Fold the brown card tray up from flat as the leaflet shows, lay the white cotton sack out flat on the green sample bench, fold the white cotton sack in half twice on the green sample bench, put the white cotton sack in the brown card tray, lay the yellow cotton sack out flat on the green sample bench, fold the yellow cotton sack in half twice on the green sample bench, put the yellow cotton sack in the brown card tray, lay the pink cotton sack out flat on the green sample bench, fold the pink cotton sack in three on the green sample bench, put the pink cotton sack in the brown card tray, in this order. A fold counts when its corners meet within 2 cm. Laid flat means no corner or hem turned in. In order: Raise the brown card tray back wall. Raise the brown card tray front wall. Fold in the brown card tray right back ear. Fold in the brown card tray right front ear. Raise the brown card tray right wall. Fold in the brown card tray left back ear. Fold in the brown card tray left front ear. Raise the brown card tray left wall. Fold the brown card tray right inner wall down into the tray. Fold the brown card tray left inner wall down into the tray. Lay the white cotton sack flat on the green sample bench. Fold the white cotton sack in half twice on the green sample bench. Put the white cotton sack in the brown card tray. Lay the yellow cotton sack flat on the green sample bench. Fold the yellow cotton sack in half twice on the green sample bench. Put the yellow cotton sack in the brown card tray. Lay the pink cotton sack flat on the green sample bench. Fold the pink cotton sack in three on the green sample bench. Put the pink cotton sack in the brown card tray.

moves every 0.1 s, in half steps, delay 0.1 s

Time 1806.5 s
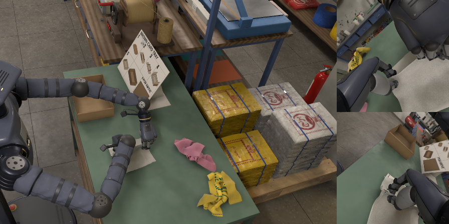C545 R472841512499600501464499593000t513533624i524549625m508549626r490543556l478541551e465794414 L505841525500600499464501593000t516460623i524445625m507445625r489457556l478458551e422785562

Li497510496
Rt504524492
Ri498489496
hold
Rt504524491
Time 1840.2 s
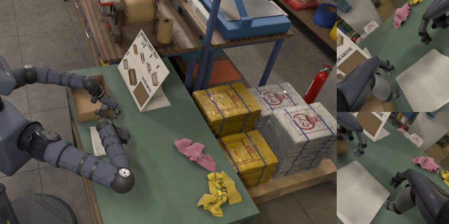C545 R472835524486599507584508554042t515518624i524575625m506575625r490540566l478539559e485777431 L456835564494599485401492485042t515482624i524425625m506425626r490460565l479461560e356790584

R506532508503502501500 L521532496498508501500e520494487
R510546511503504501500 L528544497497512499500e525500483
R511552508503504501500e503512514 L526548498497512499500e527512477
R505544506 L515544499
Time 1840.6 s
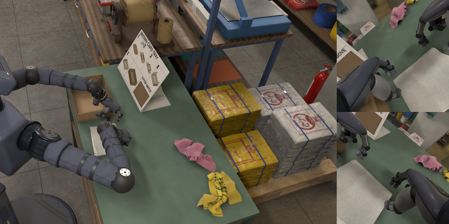C545 R473841526485599508584508553042t515518624i524575625m506575625r490540566l478539559e485779432 L460841564493598484401492491042t515482624i524425625m506425626r490460565l479461560e360790582

R501530502 L504532498499502498500
R499522498 L499522498
R500514500 L500514500
R498508501 L500508500
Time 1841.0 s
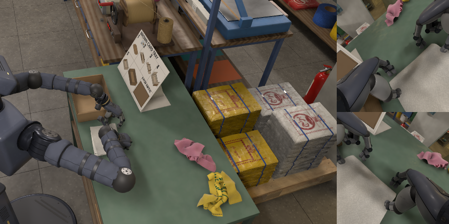C545 R474849527485598509585508553042t515518624i524575625m506575625r490540566l478539559e486781434 L462849563493598483401492494042t515482624i524425625m506425626r490460565l479461560e362794579

hold
hold
Lm500499500
R500502500502502495500 L497502499501500493500
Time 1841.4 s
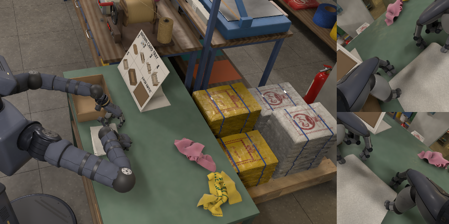C545 R474850527485598509585508553042t515518624i524575625m506575625r490540566l478539559e486781434 L462850563493598483401492494042t515482624i524425625m506425625r490460565l479461560e362794579

R499504498504502491500 L497504499501498488500
R497506499 L498504501500498491500
R498506501
L500504500
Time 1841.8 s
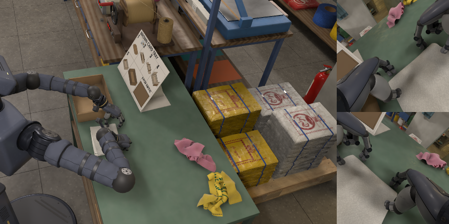C545 R473850527489599512585503552042t515518624i524575625m506575625r490540566l478539559e486782434 L462850563499599484400498493042t515482624i524425625m506425625r490460565l479461560e359796580

R500506500m500501501
L500504500
hold
Rt500500501
hold
Rt500504500i500497500m500497500 Lt500496500i500504500m500504500
Rt500505500i500496500m500495500 Lt500495500i500505500
Rt500506500i500496500 Li500505500m500505500
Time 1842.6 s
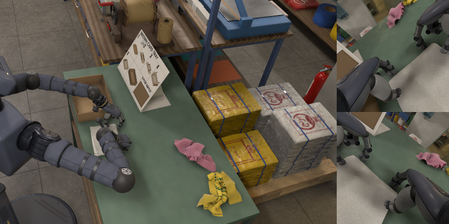C545 R473850527489599512585503552040t515519625i524574625m506574625r490540566l478539559e486782435 L462850563499599484400498493039t515480624i524427625m506426625r490460565l479461560e359796580

Ri500496500m500495500 L500504500t500496500i500505500m500504500
Rt500505500i500496500m500496500 Lt500496500i500505500m500504500
Rt500505499i500496500m500495500 L500506500i500505500m500504500
Rt500506499i500496500m500495500 Lt500496500i500505500m500504500
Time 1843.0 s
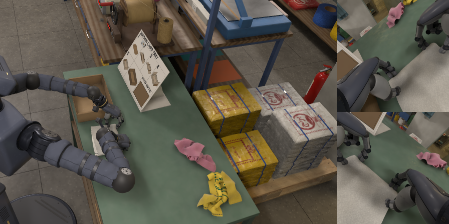C545 R473850527489599511585504552030t515523625i524569625m506567625r490540566l478539559e486782435 L462850563499599484400498493029t515477624i524433625m506432625r490460565l479461560e359796580

Ri500496500m500495500 Lt500496500i500505500m500504500
Rt499504500i500496500m500495500 Lt500495500i500506500m500504500
Ri500496500m500495500 L500508500t499495500i500506500m500504500
R502506499t499505500i500496500m500495500 Lt499494500i500506500m500504501
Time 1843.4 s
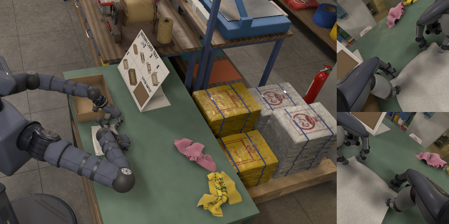C545 R473850527489599512585503552023t516525624i524564625m506563626r490540566l478539559e486782435 L462850563499599484400498493022t516474625i524439626m506436625r490460565l479461560e359796580

Rt499506500i500495500m500494500 L503508501t499494499i500507499m500505500
Rt499506500i500495500m500493499 Lt500493499i500507499m500505500
Rt499501499i500495500m500493499 L501508502t500493500i499507500m500506500
Ri500495500m500492499 Li499506500m500505500
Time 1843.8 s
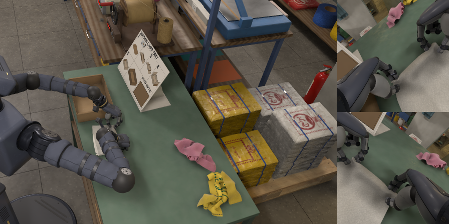C545 R473850527489599512585503552018t516527625i524559626m507559626r490540566l478539559e486782435 L462850563499599484400498493011t516470624i524445626m506442625r490460565l479461560e359796580

Ri500494500m500493499 Lt499494500i499507499m500505500
R502506499i500494500m500493499 Lt499498499i500507498m500506499
Ri500494500m499492499 Lm500506499
R500508500t499502500i499493499m499492499 Lm500506500
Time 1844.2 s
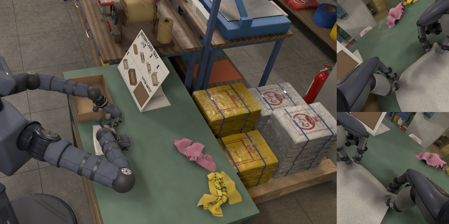C545 R473850527489599512585503552014t516525624i524553626m507554627r490540566l478539559e486782435 L462850563499599483400498493003t516467625i525451625m507448625r490460565l479461560e359796580

Rt499505500i499497499m499496498 Lm500505500
Rt499510499i498496499m500495497r500500499l500500499 Lt499493499i498503499m499501499
R501508497t500516497i499496498m499493496r500500497l501500497 Lt500488497i498505498m499502498r500499498l500500498
Lt500486496i497506497m499503497r500500497l501500497
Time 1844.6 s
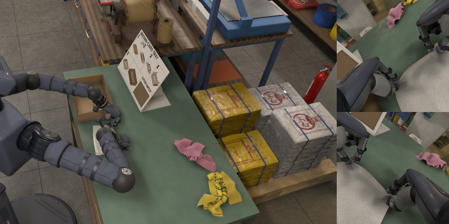C545 R473850527489599512585503552009t516526625i523548625m507551626r490540565l478539559e486782435 L462850563499599484400498493001t516467625i524452625m506451625r490460565l479461559e359796580

Ri499494498m499492497r500500497l501501497
Rm500493497r500500497l501501498 L501506502r500500497l501499497
Rl500500498 Lr500500497
R502508499t500519495i497492497m499490495r500500497l500500498 Lt501484495i497509497m500506497l500500498
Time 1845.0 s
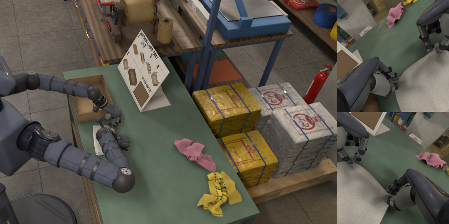C545 R473850527489599512585503552006t517528625i524548625m507550626r490540561l479540555e486782435 L462850563499599483400498493000t516465624i524452625m506451624r491460562l479460556e359796580

Rt501526492i496489495m498487493l500500498 Lt502478491i496512495m499509495r500500497l500500498
R502506499t501526491m498487493r500501497l500501498 L499504503t502477491l500500498
R502504499t501526491i495489495m498487493l500501498 L499502503r499499498l500499498
R499494498r500501498 L498490501r499499498l500499498
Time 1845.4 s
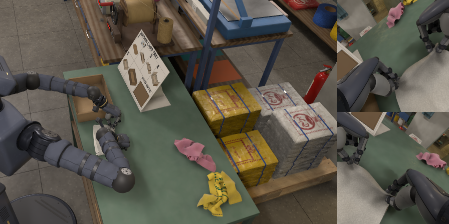C545 R473850527489599512585503552004t517529625i526547625m505548626r490540558l478540553e486782434 L462850563499599483400498493000t516464624i525453625m504454623r491460558l479460553e359796580

R495474496r500501499l500501499 L495470498
R494458496t500522493m499489494r500501499l500501499 L492458497t501480493i495510496m501504498r500499499
R491458496t499515496i500491497m500493496r500501499 L490458498t500487496i496507497m502501500r500499499l500499499
R494470496t499512497i500493497m499494497r500501499 L493470499t500490497i496506498m502500500
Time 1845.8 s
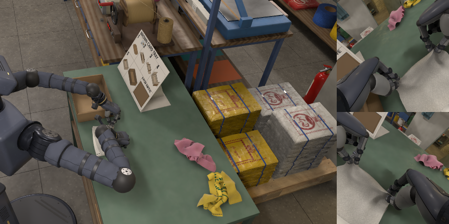C545 R472844526489599512585503552002t518531624i522549625m507547626r490542557l478542551e486781434 L461844562499599484400498493000t516463624i526452625m504455623r490459557l478459552e358794582

R497486499r500501499 L498486501r500498499
hold
hold
hold
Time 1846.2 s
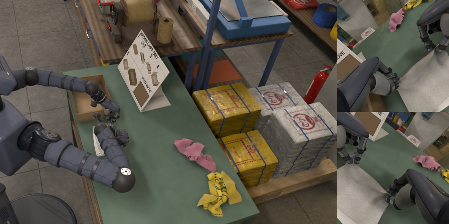C545 R472841526489599511585503552003t518530625i523548625m506547626r490543556l478542551e486779433 L460841562499599484400498493000t516463624i524451625m506454623r490457556l478458551e357792583

hold
R498492501 L496490502501500502500
R497482504499500503500 L495480507500500504500
R496470509497500504500 L495470512500502504500
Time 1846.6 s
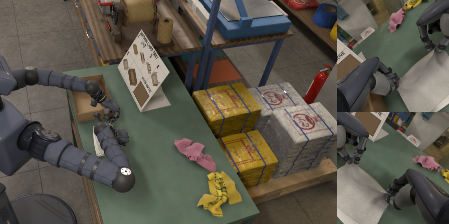C545 R471840526489599511585504552003t518530625i523548625m506547626r490543556l478542551e486779433 L460840563498599484400497493000t516463624i524451625m506454623r490457556l478458551e357792583

R492466511497500504500 L492464515501502506500
R493470508497500504500 L491466513501502506500t500489496i497508497m499502499
R496478506497500504500 L494476510500500504500
R499488503t499516495i498492497m499493496 Lt500486495i497509496m500504498
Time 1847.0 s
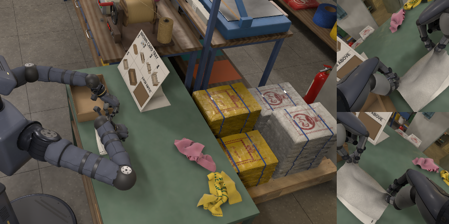C545 R470833528486599510585507552003t518530625i524548625m506547626r490543556l478542551e486779435 L458833565494599484400493494000t517463624i524451625m506454623r490457556l478458551e358787584

Rt499518494i497491496m499492495 L499496503t500484494i497510496
Rt499520494i497490496m499491495 Lt501482493i496511495m500505497
Rt499522492i496490495m500490494 Lt501480492i495512495m499506497
Rt500524492i496488495m501489494 Lt501478491i494513494m498507496
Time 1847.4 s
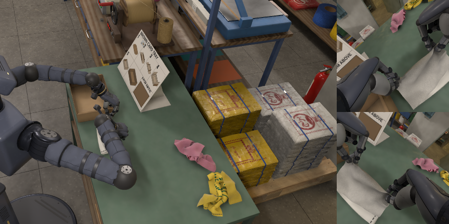C545 R470832529485598509585508552001t518531625i524548625m503546625r490543556l478542551e487779436 L458832565494598484400492494000t517463624i525451625m507454623r490457556l478458551e358786584

Rt500525491
Lm499507496
Rt499526490m498489493 Li501515494
hold
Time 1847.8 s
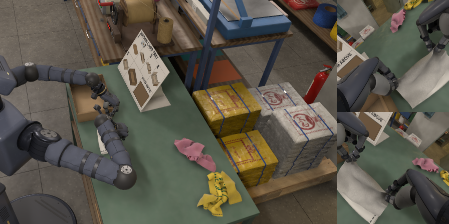C545 R470832529485598509585508552001t519531625i526547625m507546626r490543556l478542551e487779436 L458832565494598484400492494000t515463624i517450625m506455623r490457556l478458551e358786584

Rt499525491i494490496 Li502514494
Rt498519494i495493497m499493495 Lt501483494i503511496m499503498
Rt497514496i496495498m500495497 Lt500485495i503510497m499502499
R499502498 L500502500t499489497i502507498m499501500
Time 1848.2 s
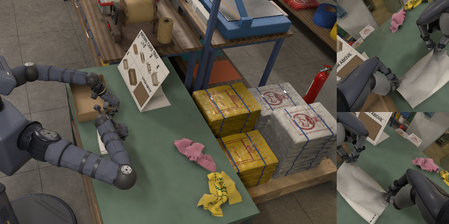C545 R470832529485598509585508552001t518531625i524548625m506546625r490543556l478542551e487779436 L458832566494598484400492494000t517464624i521451625m507454623r490457556l478458551e358786584

R501508497 L502508499
R504514495t498515496i498494498 L503516496
R505522493t498517495i498493497m498494497 L504524494e505500497
R507528492t499520494i498491497m498493496 L505528493m500502499e508490498
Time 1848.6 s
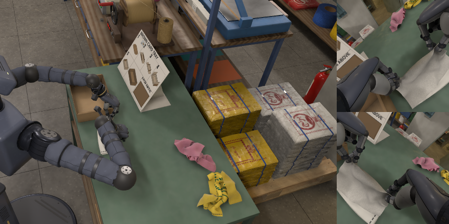C545 R470835528485599509585508552002t518531625i523548625m507546625r490543556l478542551e486779435 L459835565493598484400492494000t518464625i525451625m506454624r490457556l478458551e358787584

R506530490 L507528492t499488496i497508497e507492496
R507528492 L507528492t499486495i497509497m500503498
R505526493t499522492i496491496m500491495 L504526494t499488496i497508497m499502499
R504524495t499522493 L503524496501500502500t498489496i497507497
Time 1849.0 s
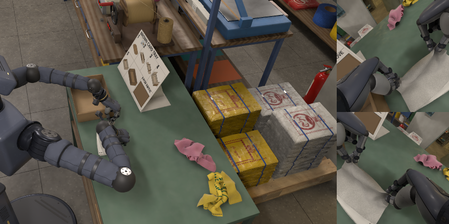C545 R472841526485598509585508551001t518530625i525547624m505547625r490543556l478542551e486779434 L460841563493598484400492494000t518463625i525451625m506454624r490457556l478458551e360787583

R504520498499500503500t498515496i497495498m500495497 L504522498499500503500
R504518498t498516495m500494497 L503520501m500502499
R504518498t499519494i496494498m500493496 L503518501499500503500t499486495i497507497m500502498
R502518499499500503500t499521493i496492497m500492495 L503516501t499483494i497508497m500503498
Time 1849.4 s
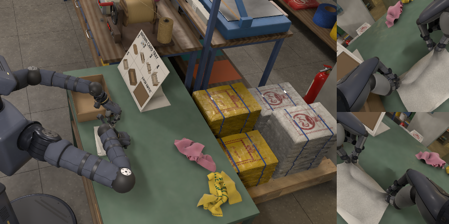C545 R473846526484598509585509551002t518530625i524547625m506547625r490543556l478542551e486780433 L461846563492598483401491494000t517464625i524452625m505455624r490457556l478458551e361789581

R502514499t499523492i496490496m499491495 L501514502t500481493i497509496m500504497
R502510499t499525491i496488495m497491495 L501510502t500479492i496510496m500505497
Rt500526490m498490494 Lt500477491i495512495m499506496
R500502500 Lm499507496
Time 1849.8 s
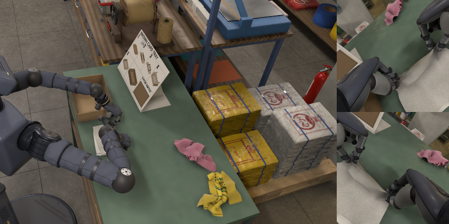C545 R473848526483598509585510551001t518531625i524547625m507546625r490543556l478542551e485781433 L461848563491598483401490494000t517463624i525451625m506455623r490457556l478458551e362791580

hold
Lt500479491i494511495m501504498
Lt498487495i495507497m502499501
R502500499 L501500502t498490497i495506498m502498502
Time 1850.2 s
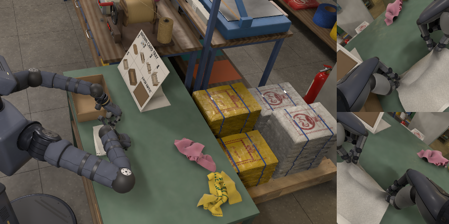C545 R473848526483598509585510551001t518531625i524547625m505546625r490543556l478542551e486781433 L461848563491598483401490494000t518462624i527452625m504458621r490457556l478458551e362791580

R505500502501500497500 L505500502
R511500503 L511500503501502497500t498488496i496509497m501500500
R516502505502500495500 L514502506502502495500t499485495i496510496m500501499
R520500508501500493500 L518502509504500494500t498490496i497508497m500499500
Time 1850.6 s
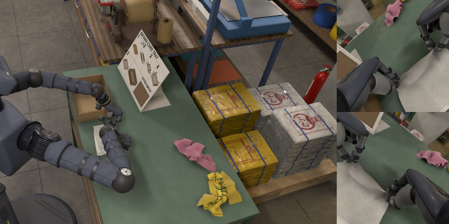C545 R475848526484598509585509551001t518531625i524547625m505546625r490543556l478542551e486781433 L463848563492598484401491494000t518463624i525450626m506456623r490457556l478458551e363791579

R520500508501500493500 L521500510503500492500t498489496
R520500508504500494500 L521500510501500493500t498487495i497510496m500501499
R520500508504498494500 L520500508502500495500t499484494i496511495m500502499
R519500506501500493500 L517500507504498494500t499485494
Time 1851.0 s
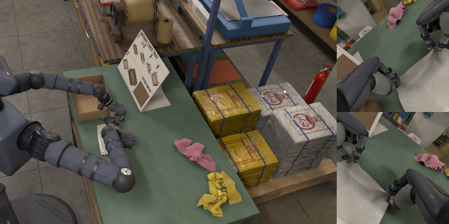C545 R479848528489599510586504551001t518531625i524547625m505546625r490543556l478542551e486781434 L467848565497599485400496494000t518463624i524450626m506456622r490457556l478458551e365792577

R513502504502500495500 L514500506502500495500t498490497i497508497m500500501
R509502504 L509502504500500496500t498488496i498510496m499501500
R505500502501500497500 L504500503501500497500t498486495i497511496m499502499
Lt498490497i497509497m500500501
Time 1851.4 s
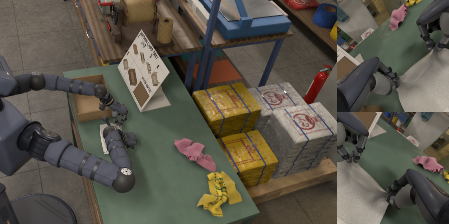C545 R482848529492599511585501552001t518531625i524547625m505546625r490543556l478542551e486782434 L470848566500599486400499494000t518463624i524450626m506456623r490457556l478458551e367792575

Lm500499501
Lt498489496
Rt499524491i496491496m500492495 Lt498489496i498507497m500498500
Rt498513496i500504501m501504499r500500503l500499501 Lt497499498i500497500m501489502r500501502l500501501
R500502500t497497499i502518502m502519501r500498508l501498506 Lt497511500i502483501m501480503r500502506l501502506
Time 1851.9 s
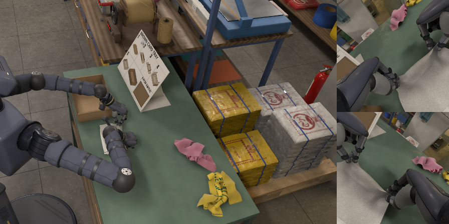C545 R482848529493599512586500552001t518531625i524547625m504546625r490543556l478542551e486782434 L470848566501599487400500494000t518463625i524451625m505456623r490457556l478458551e366792576

Rt497489500i501522501m501523501r500498506l501498505 Lt497516500i500476501m500478502r500502509l501502505
Rt498484500i500523499m502524499 Lt499516501i501476499m500480501l500501504
Rm501514499r500500502l500500502 Li498486498r500501505
Rt500496500i499506499m501506500 Lt500503500i499496499r500500502l500500502
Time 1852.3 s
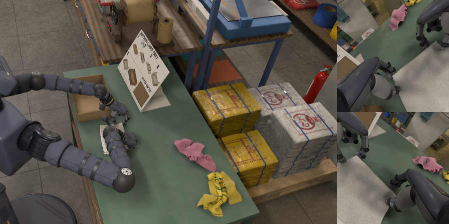C545 R482849529493599511586500552031t515523624i524568626m505569625r490541562l479540556e486782434 L470848567501599487400500494032t515478625i525429626m506432625r490459564l479460556e366792576

Rm500500501r500500502l500500502 Lm500498500r500500501
Rr500500502l500500502 Ll500500502
hold
hold
L500502500l501501501
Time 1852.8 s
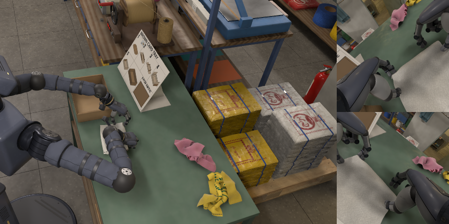C545 R482848529493599512586500552040t515519624i523574625m507574625r490541565l478540559e486782434 L470848567501599487400500494040t515481625i524425625m506426625r490460566l478460559e366792576

R500500500l501499501
R500502500
L503500501
R500502500
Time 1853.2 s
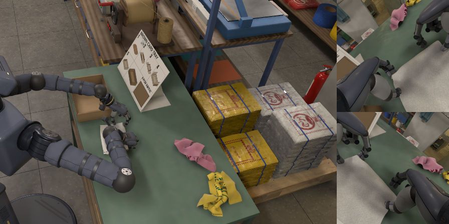C545 R482849529493599512586500552040t515519624i523574625m507574625r490541566l479539560e486782434 L470848567501599487400500494040t515481625i524425625m506426625r490460566l479461560e366792575

R502494499 L500494500
R501476497499500503500 L497476504499500503500
R495456489497500508500 L488456506497500508500
R485440474496498513500 L471442508496498513500e487458522
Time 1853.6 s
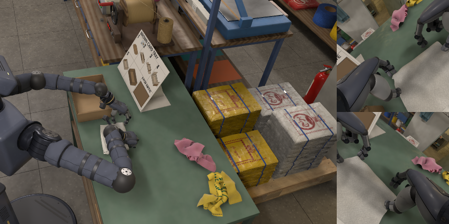C545 R482845529491599511586502552040t515519624i523574625m507574625r490541566l479539560e486781434 L470845567499599486400498494040t515481625i524425625m506426625r490460566l479461560e367791575

R476440465495496516500 L457440508494496514500
R474454466496496513500 L454454506496496513500
R478472475497498511500 L463472503497498511500
R489488488 L481488503
